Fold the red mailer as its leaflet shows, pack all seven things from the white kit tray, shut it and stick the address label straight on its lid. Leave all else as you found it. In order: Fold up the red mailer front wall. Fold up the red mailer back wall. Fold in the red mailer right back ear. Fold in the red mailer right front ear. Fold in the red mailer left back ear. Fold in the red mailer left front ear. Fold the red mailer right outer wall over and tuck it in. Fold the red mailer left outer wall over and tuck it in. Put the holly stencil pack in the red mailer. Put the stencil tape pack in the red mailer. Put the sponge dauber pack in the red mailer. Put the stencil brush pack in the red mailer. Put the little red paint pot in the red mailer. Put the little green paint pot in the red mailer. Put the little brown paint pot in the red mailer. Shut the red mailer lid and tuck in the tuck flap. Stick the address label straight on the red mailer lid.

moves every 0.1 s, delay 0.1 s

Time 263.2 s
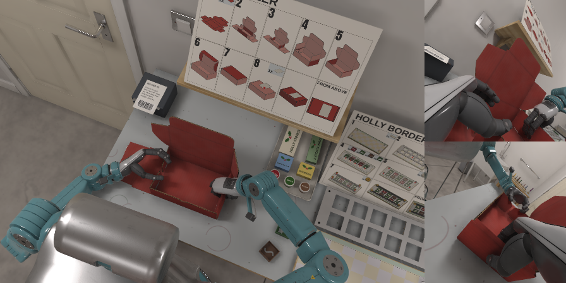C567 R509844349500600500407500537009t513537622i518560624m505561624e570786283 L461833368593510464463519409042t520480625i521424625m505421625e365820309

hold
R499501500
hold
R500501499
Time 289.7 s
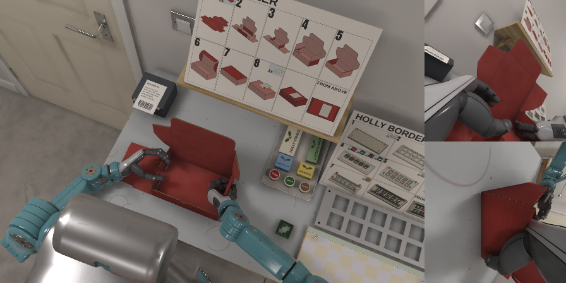C567 R514846358545556570411528535011t516536622i521561624m504564624e565800269 L460833368593510464463519409042t520480625i521424625m505421625e365820308

hold
hold
hold
hold
Ri500499500
hold
hold
Rt500504499
Rm500501500
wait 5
Rt500505499m500499500
hold
hold
R503509500504500498500t500504499
R503506500503500498500t500503499i500499500m500501500
R502502500503500499500t500502499i500500499
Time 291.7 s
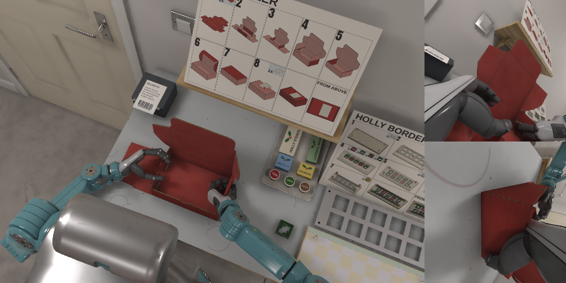C567 R514846358545557569411529535011t515536622i521561624m504564624e565800269 L461833368593510464463519409042t520480625i521424625m505421625e365820308

R502499500502501499500t500501500i500501500
R502496499501501500500t500502500i500498500m500499500
R501495499500500501500t501505499i500494499m500497500
R501496500i500495499m500498500
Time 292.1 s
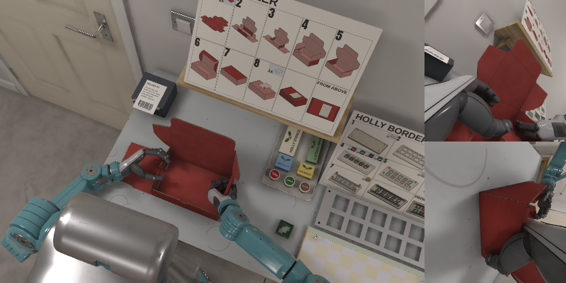C567 R514844357546558568411529536011t516537622i521563625m504564624e565800269 L461833368593510464463519409043t520481625i521424625m505421625e365820308

Rt500499501i500498500
Rt499497501m500501501
hold
hold
R501498500t500489501i500506500m500505500
